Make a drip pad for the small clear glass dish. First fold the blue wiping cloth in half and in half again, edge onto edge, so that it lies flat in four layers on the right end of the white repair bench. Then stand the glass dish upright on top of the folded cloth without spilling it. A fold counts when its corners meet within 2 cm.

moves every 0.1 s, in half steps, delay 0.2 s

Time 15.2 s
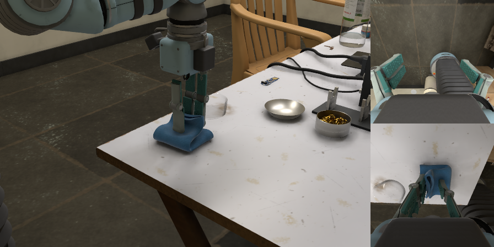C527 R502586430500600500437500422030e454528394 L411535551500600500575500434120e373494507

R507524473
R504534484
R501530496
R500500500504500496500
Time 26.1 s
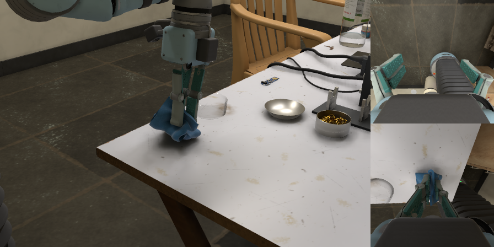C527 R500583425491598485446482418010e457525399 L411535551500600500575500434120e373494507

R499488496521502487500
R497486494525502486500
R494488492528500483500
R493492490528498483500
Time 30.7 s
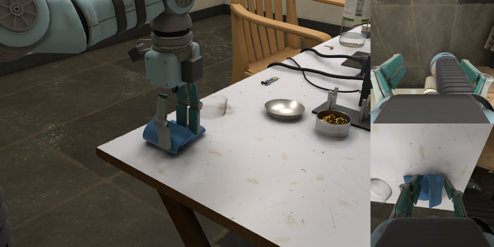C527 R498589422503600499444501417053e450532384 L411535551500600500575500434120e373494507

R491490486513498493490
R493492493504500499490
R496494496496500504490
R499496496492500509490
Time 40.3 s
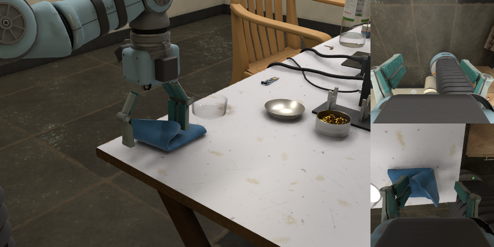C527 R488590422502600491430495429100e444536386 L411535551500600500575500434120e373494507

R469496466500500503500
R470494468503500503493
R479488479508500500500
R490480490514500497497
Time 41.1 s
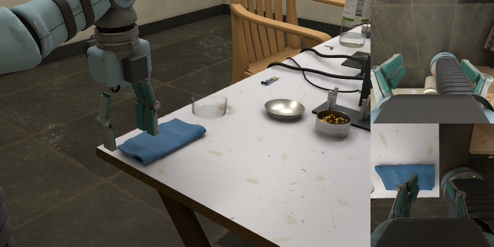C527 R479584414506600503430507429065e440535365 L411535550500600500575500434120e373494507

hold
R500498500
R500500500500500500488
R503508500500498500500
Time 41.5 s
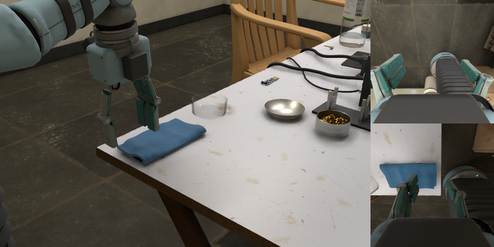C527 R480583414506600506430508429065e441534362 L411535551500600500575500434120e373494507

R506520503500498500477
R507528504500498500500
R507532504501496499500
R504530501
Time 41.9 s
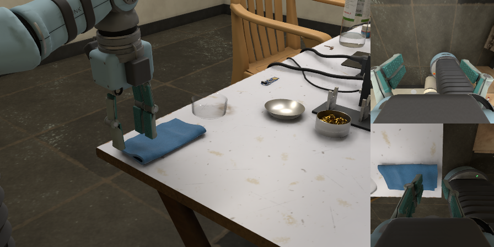C527 R480586415506600506431508428041e441534363 L411535550500600500575500434120e373494507

R499526499501500499494
R499516499
R497508497501500499492
R497508497503500497500
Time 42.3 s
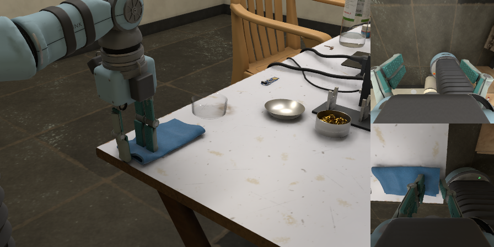C527 R481592415507600507432510428035e439536365 L411535551500600500575500434120e373494507

R500508497503500497491
R500508497501500499500
R499508496501500499492
R497508497501500499500
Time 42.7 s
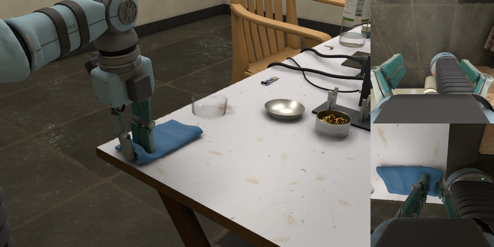C527 R481592415510599510432514428021e438536363 L411535551500600500575500434120e373494507

R497508497501500499492
R499508496501500499492
R499508496500500500495
R499508496499500501495
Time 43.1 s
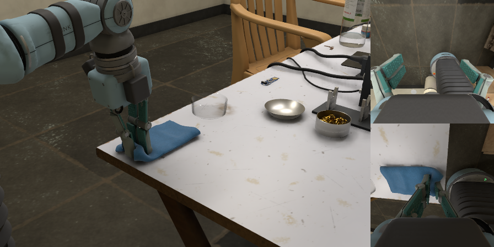C527 R481592415512599512433517428010e437535361 L411535551500600500575500434120e373494507

R500506497497500503500
R503492500496502504500
R507478504
R513468510497500503500
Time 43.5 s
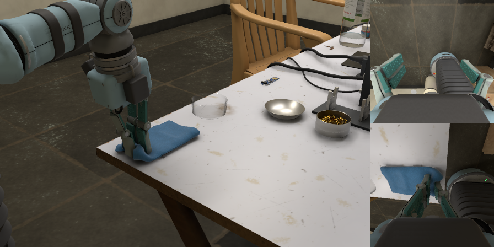C527 R481592415511599511432516428008e437535361 L411535551500600500575500434120e373494507

R514464514497500503500
R517462520496500504500
R521462524494500506500
R526462528493500507500
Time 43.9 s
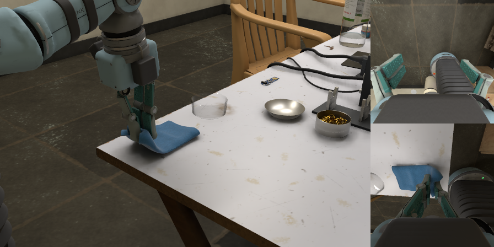C527 R484585417509599509432513428008e441534364 L411535550500600500575500434120e373494507

R529466528492500506500
R530470529490500507500
R529474531490500507500
R527478529490500507500
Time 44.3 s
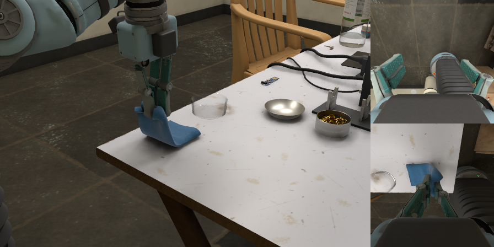C527 R490577423504600504431505428008e448533375 L411535551500600500575500434120e373494507

R526484525492500506500
R516490515
hold
hold
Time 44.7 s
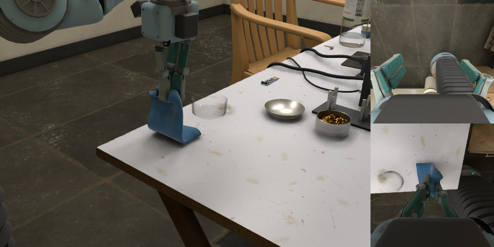C527 R495573429497600497431496427008e454529390 L411535551500600500575500434120e373494507

hold
L500498500
R500490500e499488501 L500490500e500490500
R500474500e500472503 L500474500e500474500
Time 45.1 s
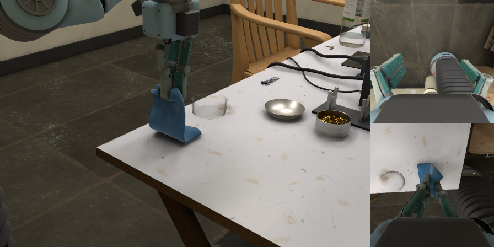C527 R496572429498600498431497427008e454529391 L411535550500600500575500434120e373494507

R500460500e501460501 L500458500e500460500
R499454499e501458501 L499454499e500456500
R499458499e499458501 L499460499e500460500
R499474501e499468501 L500474500e499470499
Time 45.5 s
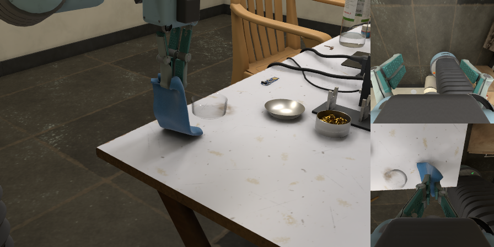C527 R496566430498600497431497427008e454524391 L411528551500600500575500434120e373489507

R499492501
hold
hold
hold
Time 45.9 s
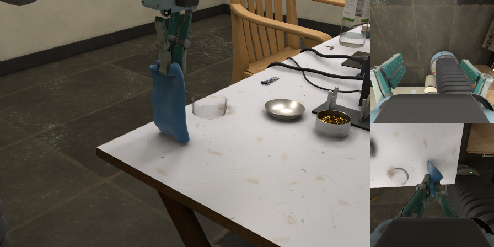C527 R495562430498600497431497427008e454517391 L411524551500600500575500434120e373483507

hold
hold
hold
R497498497
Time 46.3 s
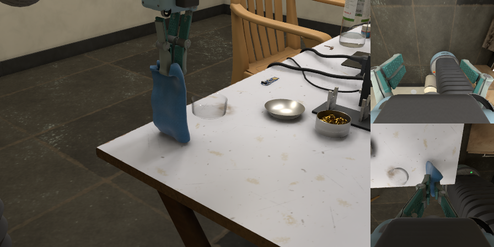C527 R495562430498600498431497427008e454518391 L411524551500600500575500434120e373483507

R489498486501500499500
R477500475503500497500
R470502468504500499500
R467502465504500499500 L499498499
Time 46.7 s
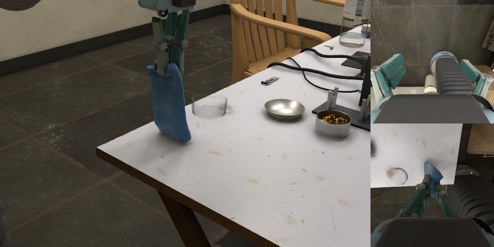C527 R494561428500600498431499427008e453518389 L411524551500600500575500434120e373483507

R469500466504500499500
R477502478
R500508500497500506500
R524512521492500509500
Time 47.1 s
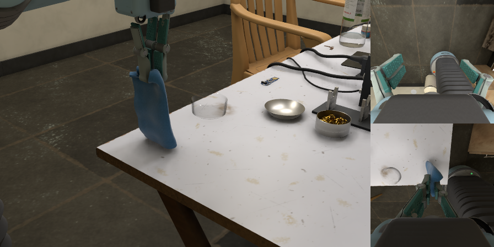C527 R487561421503600502431503427008e450520376 L411523550500600500575500434120e373483507

R536514535489500509500
R536514538490500507500
R531516536492500506500
R530520532492500503500
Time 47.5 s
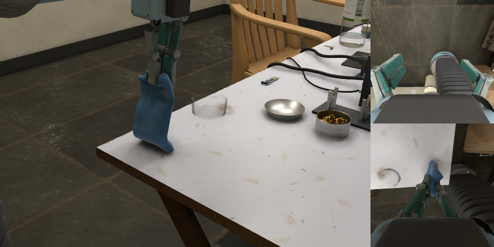C527 R492565426494600496432493427008e452519385 L411523551500600500575500434120e373483507

R527524529496498499500
R523528525503498494500
R517530517508500489500
R510528510513500487500
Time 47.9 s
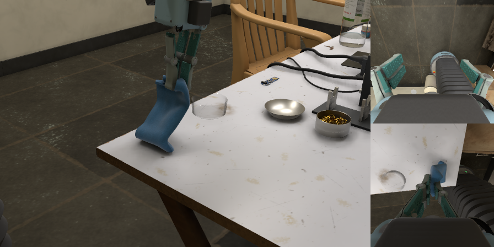C527 R498570432490599491432487428008e456514400 L411523551500600500575500434120e373483507

R504518504
R501504501504500496500
hold
hold
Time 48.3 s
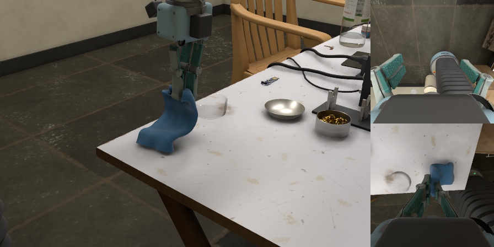C527 R500575434496600497432495427008e454515400 L411523550500600500575500434120e373483507

R513496513501500499500
R526490525503500497500
R530488529504500496500
R526488528
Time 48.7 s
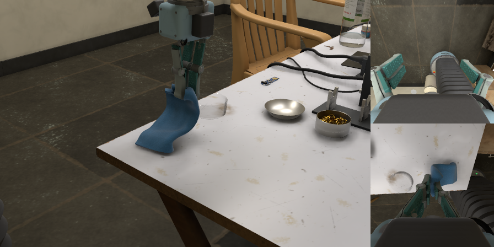C527 R502574436497600498432496427008e455515401 L411523551500600500575500434120e373483507

R516492518
hold
hold
R499500499501500499500
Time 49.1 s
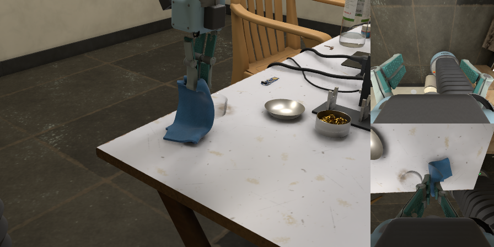C527 R507572441499600499432499427008e458509407 L411524551500600500575500434120e373483507

hold
R500500500
R499500499
R491504492503500497500
R483508480506500494500
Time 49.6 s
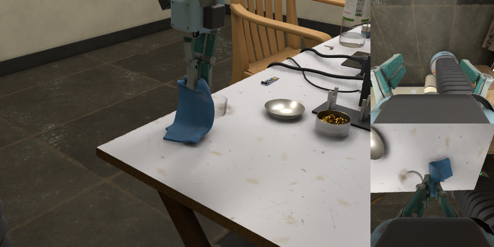C527 R507572441499600500432500427008e458509406 L411523550500600500575500434120e373483507

R479512476507500493500
R477516478507500496500
R479518479507500496500
R483520483507500496500
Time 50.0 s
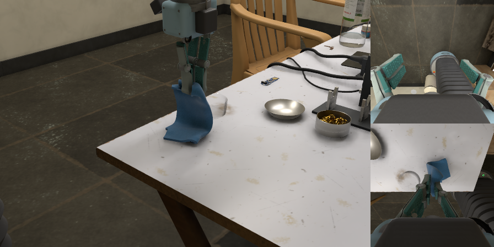C527 R504574438504600503432505427008e454516399 L411524551500600500575500434120e373483507

R490514490
hold
hold
hold
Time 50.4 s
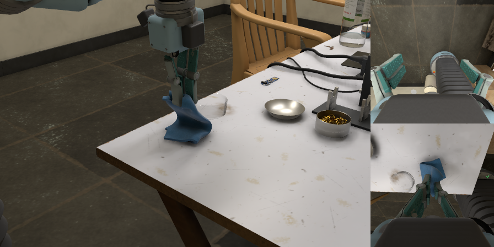C527 R500577434507599508432510428008e450520391 L411523550500600500575500434120e373483507

R497478497499500501500
R496456496496500501500
R494448494496500504500
R494448494494498506500
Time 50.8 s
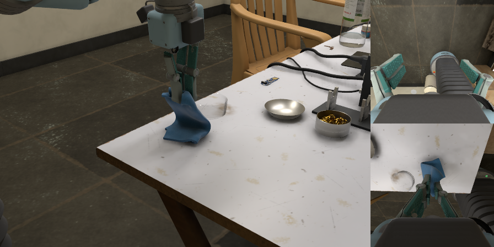C527 R500574434506600507432509427008e450520391 L411524551500600500575500434120e373483507

R497454494492494506500
R500460492492488506500
R504476487492476503500
R507490484490468502500
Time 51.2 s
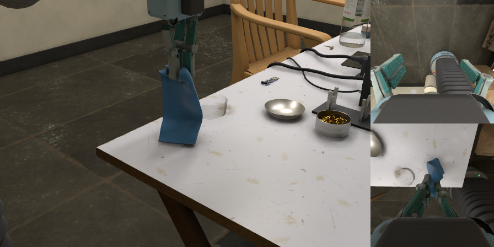C527 R499564432503600502434504425008e453518391 L411523551500600500575500434120e373483507

R507496484489466500500
R507498484490466499500
R508500486490466499500
R507500484490464499500
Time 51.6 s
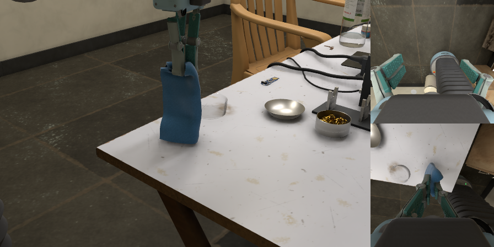C527 R500561429503600496453498412008e455516392 L411523551500600500575500434120e373483507

R508500483490464499500
R508500483490466499500
R510500484490466499500
R508500486490466499500
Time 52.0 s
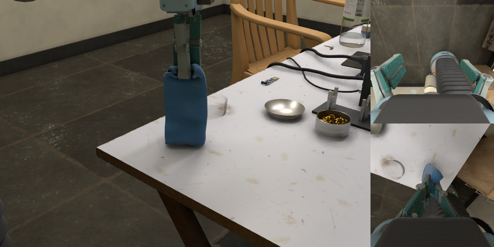C527 R502562425505599490478492403008e455516392 L411524551500600500575500434120e373483507

R507498484490466499500
R507498484490466499500
R508500486489466500500
R508500486490464502500
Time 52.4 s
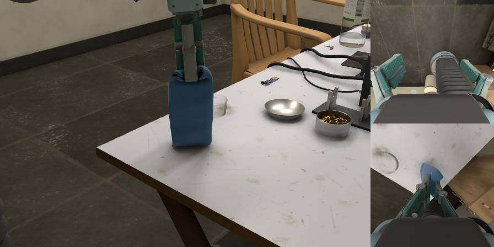C527 R504561422509598485504485401008e455517392 L411524551500600500575500434120e373483507

R507500484492464500500
R507500484490466499500
R510500484490466499500
R510500484490466499500
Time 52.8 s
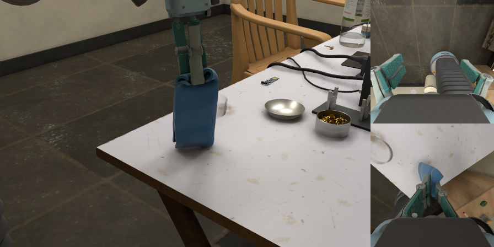C527 R506562419513597481530478407007e454517391 L411524551500600500575500434120e373483507

R508498486490466499500
R508498486490466499500
R508500486490466499500
R506500486492470500500
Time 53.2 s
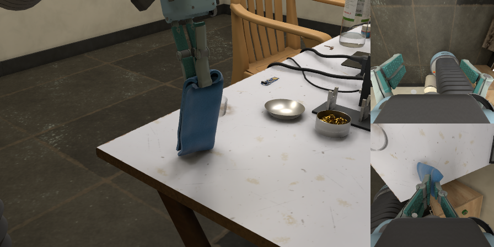C527 R508561416520596479553471420007e453518388 L411523551500600500575500434120e373483507

R506500489492476500500
R504500493494484500500
R501500496497490500500
R500500497496492499500
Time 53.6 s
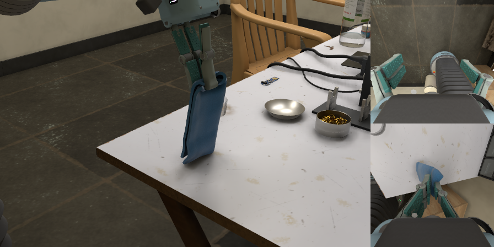C527 R510561413524594477568467434007e453519386 L411523550500600500575500434120e373483507

R490506507493494493500
R478514520490498487500
R469520526487500485500
R468520527484500485500
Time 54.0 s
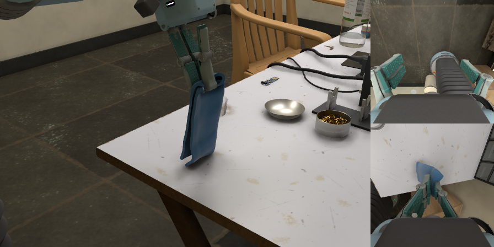C527 R508563414529593475570462439007e451520386 L411523550500600500575500434120e373483507

R469522526484500485500
R471526524486500483500
R472528523486500483500
R472530523487500485500
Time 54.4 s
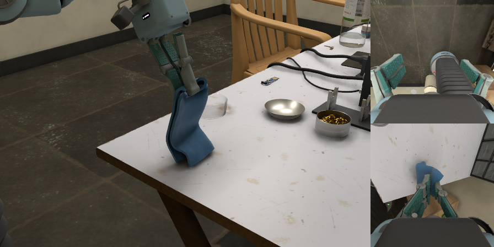C527 R502567419539585465565448444007e440526395 L411523551500600500575500434120e373483507

R473530524487500485500
R475532523487498485500
R473534521489498486500
R475534520490500487500
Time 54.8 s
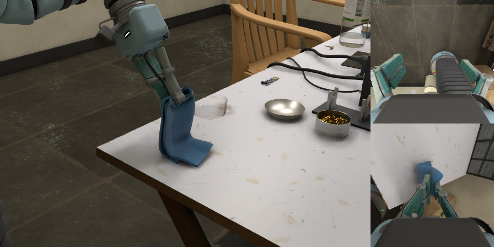C527 R496574425548576456558435450007e429529404 L411523551500600500575500434120e373483507

R475534520491500486500
R475534520491498489500
R475534523493498490500
R475534523494500492500
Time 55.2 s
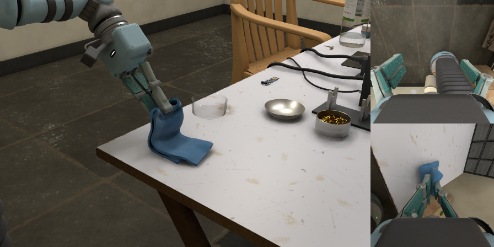C527 R490582429556567450551425456007e423528411 L411523551500600500575500434120e373483507

R475524523
R475516523500498500500
R485508513
hold
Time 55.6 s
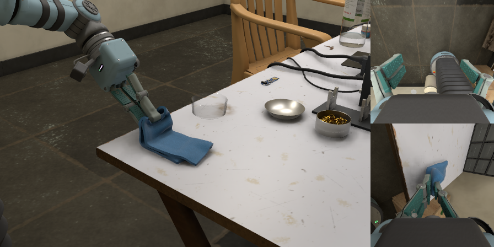C527 R485588434559561448547421460007e422524419 L411524551500600500575500434120e373483507

hold
hold
hold
hold
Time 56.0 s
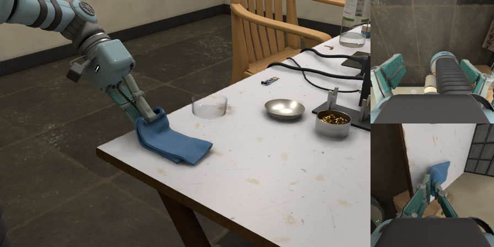C527 R484588435559562448547421460007e422524420 L411523551500600500575500434120e373483507

R500498500e497508497 L500506500
Re490522493 L500516500e500516500
Re486534489 L499524499e500526500
Re484540490 L499528499e500530500
Re487536493 L500526500e500530500
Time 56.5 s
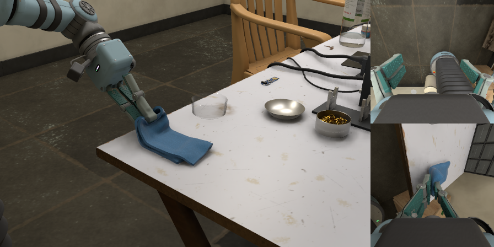C527 R484588435559562448547422460007e421526419 L411525551500600500575500434120e373484507

R500500497e490530496 L500522500e500524500
R500500497e496518499 L500516500e500516500
Re499506501
L500500500
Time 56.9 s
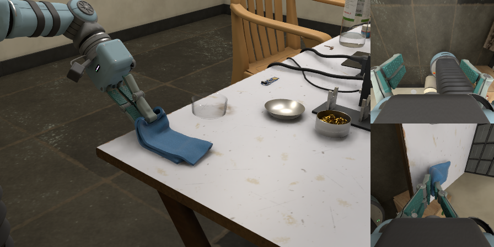C527 R484589435559562449548422460007e418534417 L411531551500600500575500434120e373491507

hold
R500500500
hold
R499500501499504499500
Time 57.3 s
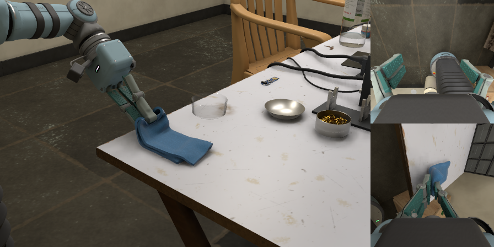C527 R484589435559562448547421460007e418535417 L411532551500600500575500434120e373491507

R494502506500510497500
R493504510501514499500
R492506511500516500500
R490506513500516500500
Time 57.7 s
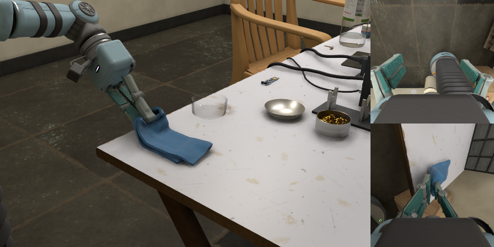C527 R483589436557561445544421458007e419533419 L411532551500600500575500434120e373491507

R490506513501516501500
R492504509501512501500
hold
R499500501503502500500
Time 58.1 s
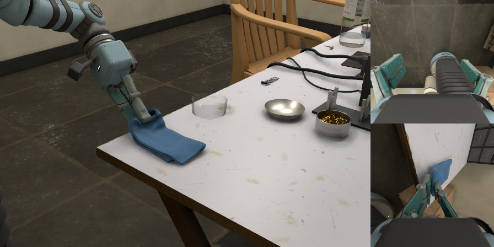C527 R481590438551561439539420453007e425527427 L411532551500600500575500434120e373491507

R500500500
hold
R501494499
R506480494497500497500
